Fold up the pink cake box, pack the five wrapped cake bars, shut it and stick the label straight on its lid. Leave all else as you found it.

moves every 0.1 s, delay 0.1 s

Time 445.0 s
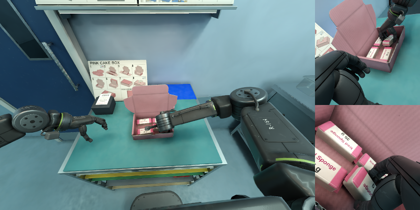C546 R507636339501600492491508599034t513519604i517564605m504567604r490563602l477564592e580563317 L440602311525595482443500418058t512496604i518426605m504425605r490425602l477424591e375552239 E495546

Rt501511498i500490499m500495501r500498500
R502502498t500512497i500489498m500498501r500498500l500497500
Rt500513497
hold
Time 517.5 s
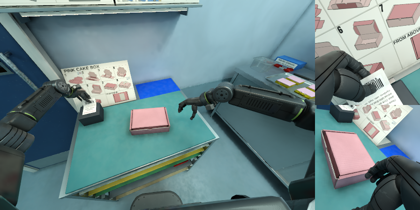C546 R541606341482597481427500568058t513504605i518575605m503575605r489575602l477577591e621555285 L392621378535593495533482407000t513463603i517452604m503456606r490457602l477456592e396570285 E495546

hold
Lt501487494
Lm501508496r500503499
hold
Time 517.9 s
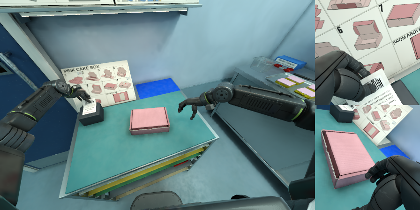C546 R541606341482597481427500568058t513504605i518575605m503575605r489575602l477577591e621555285 L392621378535593495533482407000t513463603i517452604m502456605r490457602l477456592e396570285 E495546

L501496497
L502491494
L503485489
L505479485
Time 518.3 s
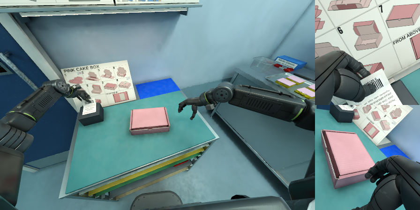C546 R541606341482597481427500568058t513504605i518575605m503575605r489575602l477577591e621555285 L392620378535594495533482407000t513463603i517453604m502456605r489458602l477456592e395570284 E495546

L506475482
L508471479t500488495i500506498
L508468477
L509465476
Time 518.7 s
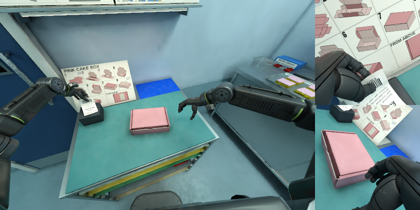C546 R541606341482597481427500568058t513504605i518575605m503575605r489575602l477577591e621555285 L394612373535594495534483407000t514462603i517451604m502458605r490460601l477456592e389567276 E495546

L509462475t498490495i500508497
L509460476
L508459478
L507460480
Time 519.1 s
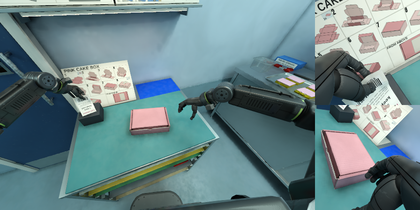C546 R541606341482597481427500568058t513504605i518575605m503575605r489575602l477577591e621555285 L396602366535594496534483407000t514462603i518451605m502458605r490460601l477456592e385564271 E495546

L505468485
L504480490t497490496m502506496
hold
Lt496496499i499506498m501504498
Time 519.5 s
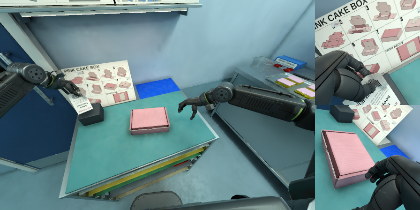C546 R541606341482597481427500568058t513504605i518575605m503575605r489575602l477577591e621555285 L398591361535594495534483407000t514461602i518451605m503459604r490460601l477456592e382561268 E495546

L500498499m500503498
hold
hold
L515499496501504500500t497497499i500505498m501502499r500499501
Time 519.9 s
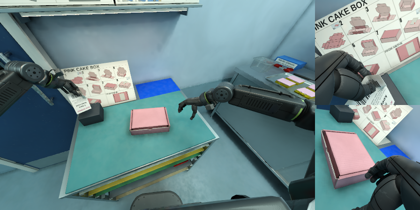C546 R541606341482597481427500568058t513504605i518575605m503575605r489575602l477577591e621555285 L398590361535594495533483407000t513462603i518451605m503459604r490460601l477456592e382560268 E495546

L537498493503510498500t497498499e500501500
L558498490504515497500i500504498m500501499e500501500
L569498488505518497500t498499499m500501499
R492503507503492499500t500505500i500494500m500494500r500494500l500494501 L574498487505519496500i499504499
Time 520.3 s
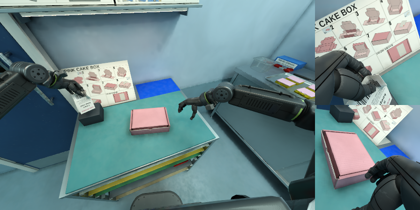C546 R541606341482597481427500568058t513504605i518575605m503575605r489575602l477577591e621555285 L407590360536593494526484405000t513463603i518451605m504459604r490459602l477456592e382561267 E495546

R478509519507480497500t500511500i500489500m500488500r500489500l500488501 L575498487505519496500t497498499
R463516531510470495500i500489500m500488500r500488500l500488500 L575498487505519495500
R453521537512464493500t500510500i500488500m500488500r500488500l500490499e448512556 L575499488505520495500
R444527532511466494500t500510500i500487500m500488500r500488500l500490500e442513554 L575500488505520495500
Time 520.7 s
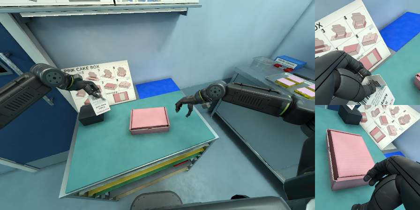C546 R535609346488598484417499555040t513513605i518565606m503565605r489566602l477566592e616556293 L430589356537592492506489401000t513463603i517451605m504459604r490459602l477456592e383562270 E495546

R438533522510473495500t500510500i500487500m500488500r500488500l500489500 L576501487505520496500
R447535512507482497500t500511500i500493500m500495500r500494500l500495500 L577502486506519496500e518510525
R465531505t500505500i500496500m500496500r500496500l500495500 L577503485506519496500
R484525500t500503500m500499500l500498500 L576505486506519495500
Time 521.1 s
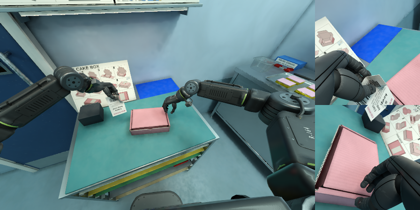C546 R517620355498600491403500524013t513526605i518551606m503552605r489552603l477554592e596562309 L457590352539591489482496402000t513463603i517451605m504458604r490459602l477456592e390566277 E495546

R495519499t500505498i500496498m500497499 L576507486505520495500
R500512499t500502500i500500499m500499500 L576509487505520496500
R500506499i500501500 L575510487505519496500
L566511489505517496500
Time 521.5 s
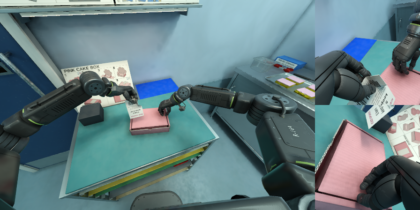C546 R514626355499600493403500522007t513529604i518549605m503550605r489551603l477552592e594565310 L480593348540590485461502408000t513463603i517451605m504458604r490459602l477456592e399571287 E495546

L551514491504513497500e526512519
L534513493503508498500
hold
Lt499498500i500502499m500501500
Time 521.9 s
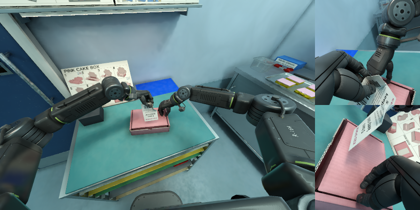C546 R514626355498600493403500523008t513529605i518550605m504549605r489551603l477552592e594565310 L496597346541590483449507414000t513463603i517451605m504458604r490459602l477456592e405574292 E495546

Lt499499500
hold
Rm500502501 L500500499
Rm500502502
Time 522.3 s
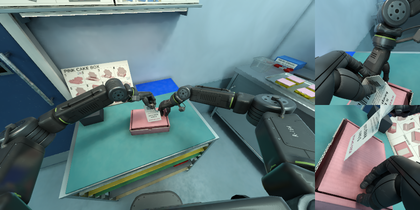C546 R514626355498600493403500523008t513529605i518550605m503549605r489551603l477552592e594565310 L497598346541590484448508415000t513464604i517451604m504458605r490459602l477456592e406574292 E495546

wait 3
Rm499503501 L500500500
hold
hold
Rm500503502
hold
hold
R502503498m500504502 L501503498500500504500
R503504498 L503507498499499508500
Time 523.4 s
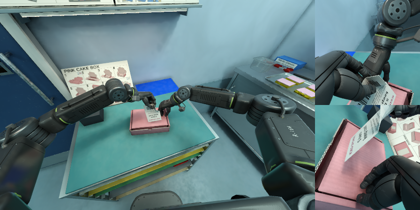C546 R514626356498600493403500523008t513529605i518550605m503549605r489551603l477552592e594565310 L497598346541590484448508415000t513464604i517451604m504458605r490459602l477456592e406574292 E495546

L505511498499498511500
L506512498499497512500
L504508498499498509500
Rt499499499 L503504499
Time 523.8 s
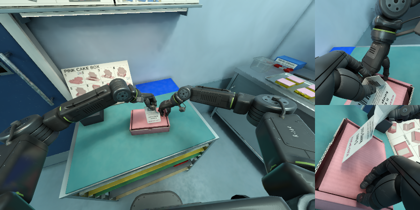C546 R514626355498600494403500523008t513530605i518550605m503550605r489551603l477552592e594565310 L498601346531593483450501414000t513464604i517451604m504458605r490459602l477456592e409573295 E495546

hold
hold
Rm500502501
Ri500499500m500501501
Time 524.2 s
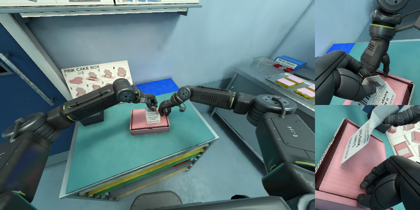C546 R514626355498600494403500523009t512529604i518550605m503550605r489551603l477552592e594565310 L499602346528594483450499413000t513464604i517451604m504458605r490459602l477456592e410573296 E495546

Rt501504499i500497499m500498499 L500500499500500501500
Rt501506498i500496498 L500502499
Rt501506499i500497499 L501505499499500502500
L501507499499500502500
Rt500501500m500499500 L501509501
Rt499494502i500503501m500501501 L500510506
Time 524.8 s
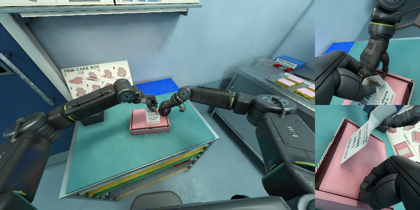C546 R514627355498600493403500522000t514535603i518546604m503549604r489551603l477552592e594565309 L499604346527595482450498413000t513464604i517451604m504458605r490459602l477456592e411573296 E495546

L498510513
Ri500503501m500501502r500499499 L498510517
L497511518
Rm500502502 L498508513
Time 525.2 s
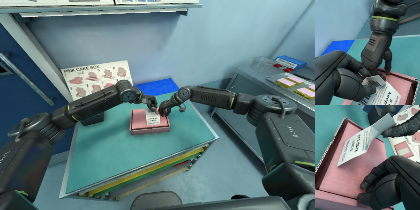C546 R514626355498600493403500523006t513530604i518549605m503549605r489550602l477552592e594565310 L498607350526595482450497413000t513464604i517451604m504458605r490459602l477456592e412575297 E495546

hold
L500501502
Rt500498500m500503502
Li500501500m499500500
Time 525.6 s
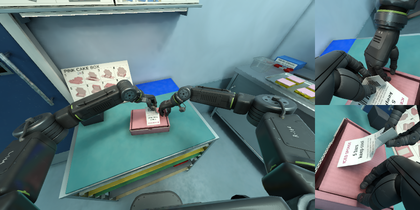C546 R514626355498600494403500523006t513530604i518549605m503548605r489550602l477552592e594565309 L498609352526595482450497413000t513464604i517451604m504458605r490459602l477456592e413575297 E495546

hold
Rm500504502 L500500500
L499505504t499498499i500502499m501501499l500501500
L499510509
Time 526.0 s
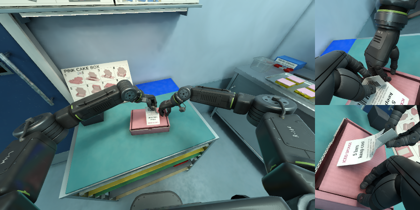C546 R514626355498600494403500523007t513530604i518549605m503549605r489550602l477552592e594565310 L498609352526595482450497413000t512464604i518451605m503458605r490459602l477456592e413575297 E495546

Rt499498501 L499515512
Rm500504502 L499518513m500501500
Rt499497501m500505502 L499519511i500502500
L499520509
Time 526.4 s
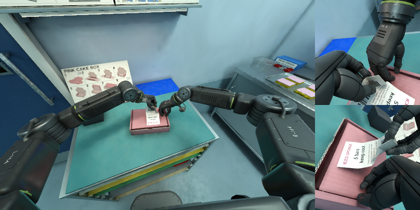C546 R514626355498600494403500523007t513530604i518549605m504549605r489550602l477552592e594565310 L497613356526595482450497413000t513464604i518451604m504458605r490459602l477457592e415577298 E495546

L498519508
L499517507
Rt499496501 L499515505
L500512504
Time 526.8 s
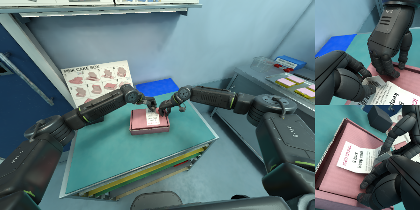C546 R515626355498600493403500523007t513530604i518549605m504549605r489550602l477552592e594565310 L497620359526595481450497413000t513464604i518451605m503458605r490459602l477457592e417580298 E495546

Rm499505502 L499508503
hold
Rt499495501m499506502
hold
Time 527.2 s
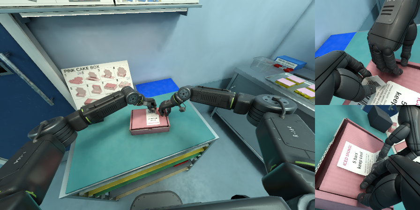C546 R514626355498600493403500523007t512530604i518549605m503549605r489550602l477552592e594565310 L497622360526595482450497413000t513464604i518451605m503458605r490459602l477457592e418581298 E495546

L500500499
hold
R500501499500501500500t499494501m500505503
R500497498498506500500
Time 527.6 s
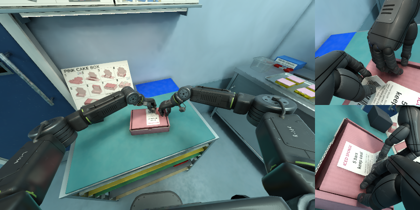C546 R514626355498600493403500523007t512530604i518549605m503550605r489550602l477552592e594565310 L497623360526595482450497413000t513464604i518451605m503458605r490459602l477457592e418581298 E495546

R499493498496511501500m501505503
R498488497495516502500t500495501
R497486496495518502500
R493488491496519502500t501501500m500497498
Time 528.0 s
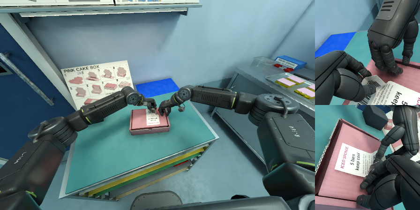C546 R514625355497599490405500532013t512526605i518549605m504554608r489550602l477552592e595564309 L497623360526595482450497413000t513464604i518451605m503458605r490459602l477457592e418581297 E495546

R489492486497519501500t500504499m500495497
R486495482499519500500t500504499
R485496480500519500500e499488502
R485497479500519500500
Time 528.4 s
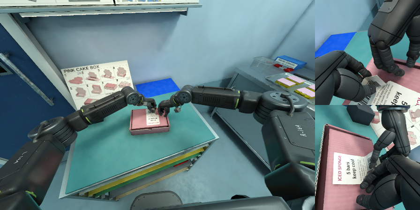C546 R511622351493599488415500553009t512528604i518549605m504550605r489550602l477552592e597559309 L497623360526595482450497413000t513464604i518451605m503458605r490459602l477457592e418581297 E495546

R484498479500519501500
R480502482500521501500
R476507485500522501500
R480510490500517501500
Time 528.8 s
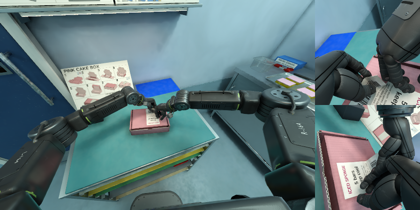C546 R506621346491599490426500567008t512529604i518549605m504550605r489550602l477552592e596559309 L497622360526595482450497413000t513464604i518451605m503458605r490459602l477457592e418581298 E495546

R487512494
R494511497
R498509498
hold
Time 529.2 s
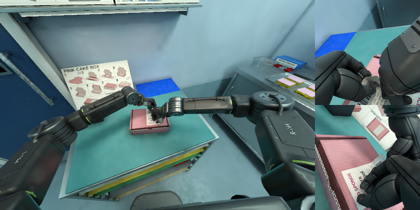C546 R501625343489599491437500578008t512529604i518549605m504550605r489550602l477552592e592564311 L497622360526595482450497413000t513464604i518451605m503458605r490459602l477457592e418581298 E495546

R500503499
hold
Rm499500501r500501501
hold
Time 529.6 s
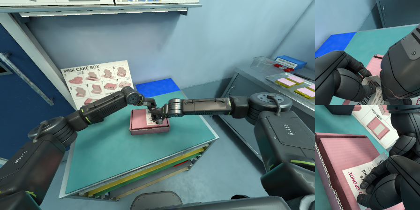C546 R501626344489599491437500578008t512529604i518549605m504549604r489549602l477552592e592564311 L497622360526595482450497413000t513464604i518451605m503458605r490459602l477457592e418581298 E495546

hold
Rm500501501 L500499500t500499500i500501500
L500499501t500501500i500501500m500501500
Rm500502501 L499499502i500499500m500499500r500499500l500499500
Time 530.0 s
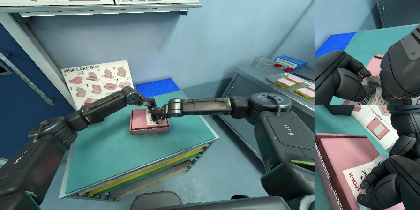C546 R501626344489599492437500578008t512529604i518549605m503549605r490550602l477552592e592564311 L497622360526595482450497413000t513464604i518451605m503458605r490459602l477457592e418581298 E495546

L499499503i500500499
L499499504i500499500
L499499505
L500498506t499507500i500494500m500492500r500493500l500494500
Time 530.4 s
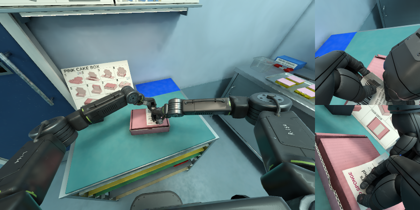C546 R501626344489599492437500578008t512529604i518549605m503549605r490550602l477552592e592564311 L497622361526595482450497413000t513465604i518450605m503457605r490458602l477457592e419581298 E495546

Rm500502502 L499497507t499505500i500496500m500491500l501495500e505495505
L498495508t499512500i500492500m500488499r500489500l500491500
L496492508t499516500i500489500m500482499r500488500l500489500
Rm500502501 L493486508t500520500i500485500m500477499r500485500l498484500
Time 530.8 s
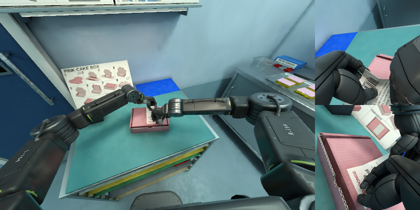C546 R501626344489599492437499578008t512529604i518549605m503550605r489550603l477552592e592564311 L496622363526595481450497413011t513471604i518444605m504451604r490451602l477451592e420580299 E495546

L489478508t500514500i500486500m501477499l498483500
L483472504i500492500m500490500r500489500l500488500
Rm500501501 L479468500t500502500i500498500m500500501
L483475498i500502500m499504502
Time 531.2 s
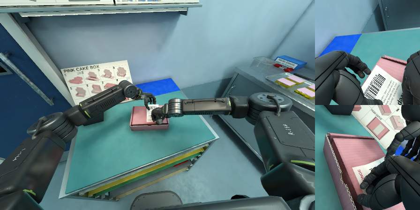C546 R501626344489599492437500578008t512529604i518549605m503550605r489550603l477552592e592564311 L493616366526595482450497413050t512490604i518428605m504427603r490435602l475431592e418577299 E495546

Li500504500m500504501l501499500
Lm500502501
hold
hold
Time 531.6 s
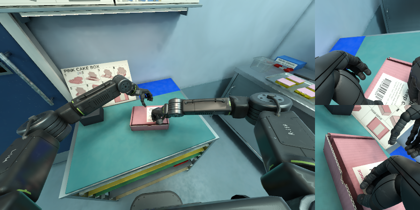C546 R501626344489599492437500578008t512529604i518549605m503550605r489550603l477552592e592564311 L489610366526595482450497413047t512490604i518431605m504431605r489431602l477429592e415574299 E495546

L490503494502504503500t500497500i500503500m500503500r500503500l500502500
L480507488505508506500t500491501i500508500m500508500r500508500l500507500
L471511484507511508500t500488501i500512500m500512500r500512500l500511500
L468512482508512508500t500497500i500501500m500501500r500505500l500506500
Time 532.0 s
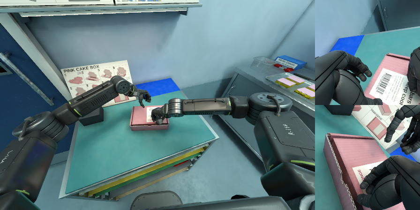C546 R501626344489599492437500578008t512529604i518549605m503550605r489550603l477552592e592564311 L486612364522596484446498416036t512485605i518437605m504436605r489436602l477434592e413574298 E495546

L467512482509513508500t501492498i499504499m500502499r500506500l500506500
L469512482508513508500t500496500i500504500m500505500l500502500e476499482
L475514485506514506500t500491500i500511500m500512500r500505500l500507500e483500486
Rm500501500 L483516489503515504500t500499500i500501500m500501500l500504500
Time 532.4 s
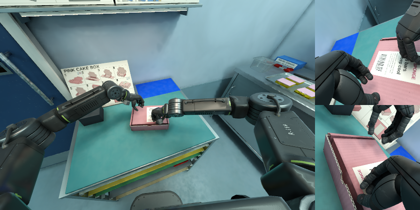C546 R501626344489599492437500578008t512529604i518549605m503550605r489550603l477552592e592564311 L474616359511599491434500425019t513476604i518445605m504444606r489444602l477442592e404575291 E495546

L489518491501515502500t500493498i500504499m500501499r500505500l500506500
L492518493500515501500t500498500i500504500m500504500
L495518495500511500500i500504500m500505500r500503500
Rm500500501 L497517497t500499501m500504500
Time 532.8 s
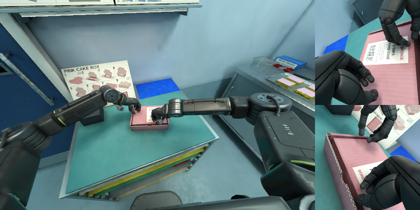C546 R501626344489599491437500578008t512529604i518549605m503550605r489550602l477552592e592564311 L471622356508599490423500437011t513472604i518450605m504449605r489449602l477447592e403577289 E495546

L499515498t500498500i500501500m500501500r500501500
R500501498499501499500r500500499 L500513498t501493498i500504499m500502499
R500500499497504497500 L500509499t500499500i499500500m500501500
R500500501495508495500 Lt500496499i500501500m500501500
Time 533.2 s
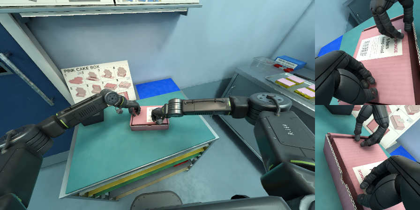C546 R501626344489599491437500578008t512529604i518549605m503550605r490550602l477552592e592564311 L471626356508599490421500438005t513469603i518452605m504450605r489450602l477448592e403579288 E495546

R500500503493512494500 Lt500496499i500501500m500501500
R499500505492514493500r500500501e484493509 Lt499502501i500499501m500499501
R499500509493516494500m500501501
R498500514494518495500
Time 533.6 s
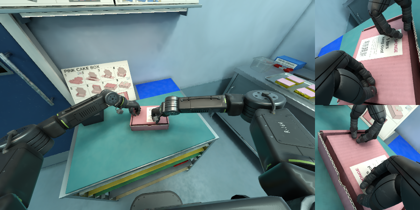C546 R501626345494599485448510585007t512529604i518549605m504548605r489550602l477552592e588563313 L471627357508599491421501438004t513468604i517451605m504451604r490451602l477448592e403579289 E495546

R498501517497518498500 Lm499498502r500499501
R498501517500516500500m500503502 Lt500501500
R499502516503514501500m500504502
R499502516504513501500r500501500 Lr500498500
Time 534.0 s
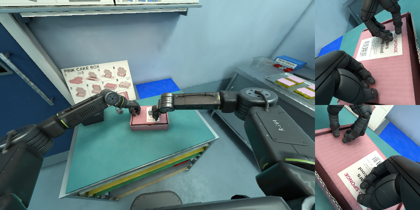C546 R500626351493598483466513593007t512529604i518549605m504547605r490549602l477552592e583563316 L471626357508599491421501438007t512471605i517450606m503451604r490451602l477448592e403579289 E495546

R499502521m499506502 Lm500498503
R498502527502505501500
R498502532m499507502r500502500 Lm500497503r500501500
R498502534i500502501m500508503e485499505 Lr500501500
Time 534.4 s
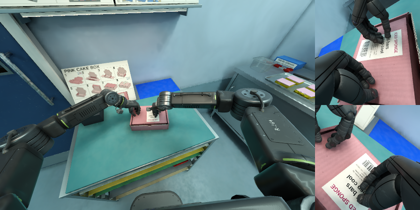C546 R500626358491599486474511596006t512529604i517548605m503547604r490549601l477552592e580564317 L471626357508599491421501438007t512471604i517450606m503452605r490449602l477448592e403579289 E495546

R498502533i500503501
R498502530m500509504r499502501 Lm500496502
R493502522i501505501r499502501
R487503514m499510504 Lm500496502
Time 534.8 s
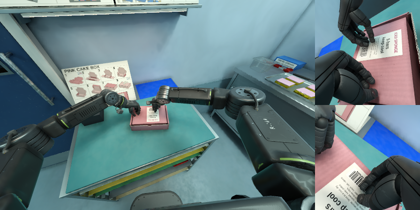C546 R499626368491599486474511596006t512529604i517548605m504547604r489549601l477552592e575563318 L471626357508599491421501438007t512471604i517450606m503451605r490450602l477448592e404579289 E495546

R482503506i501505501r500503502
R479503501m499511504 Lm500495502
R479504497i500504501
R481504494m500510504
